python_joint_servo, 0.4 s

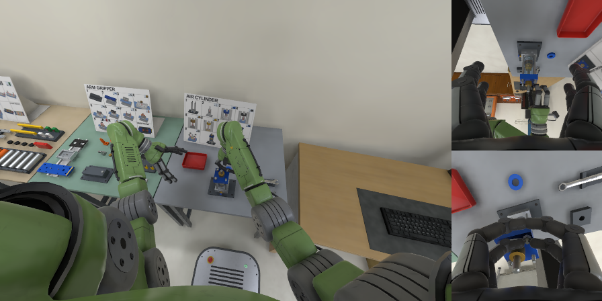R joints -31 10 44 53 130 135 -95, 500 54 150, 0 0 -100, -25 -97 0, 0, tips 18 -6 128, 18 4 129, -18 12 131, -18 -12 131. L joints 34 -11 75 35 142 165 -96, 449 281 202, 0 -65 -76, 100 0 0, 126, tips 18 74 147, 18 -74 147, -18 -74 147, -18 74 147. Torso joints 823. Base. Camera 105 12 840, 58 8 -81, 14 -99 0
right.servo_j([-0.540, 0.166, 0.767, 0.918, 2.264, 2.353, -1.651])
right.gripper.move(0.000)
right.move_thumb(0.018, -0.006, 0.128)
right.move_index(0.018, 0.004, 0.129)
right.move_middle(-0.018, 0.012, 0.131)
right.move_ring(-0.018, -0.012, 0.131)
left.servo_j([0.586, -0.194, 1.306, 0.617, 2.481, 2.881, -1.684])
left.gripper.move(0.126)
left.move_thumb(0.018, 0.074, 0.147)
left.move_index(0.018, -0.074, 0.147)
left.move_middle(-0.018, -0.074, 0.147)
left.move_ring(-0.018, 0.074, 0.147)
torso.move(0.823)
base.move(0.000, 0.000, 0.000)

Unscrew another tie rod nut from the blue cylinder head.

right.servo_j([-0.539, 0.168, 0.765, 0.920, 2.265, 2.352, -1.645])
right.gripper.move(0.013)
right.move_thumb(0.018, -0.015, 0.130)
right.move_index(0.018, 0.014, 0.131)
right.move_middle(-0.018, 0.016, 0.130)
right.move_ring(-0.018, -0.015, 0.130)
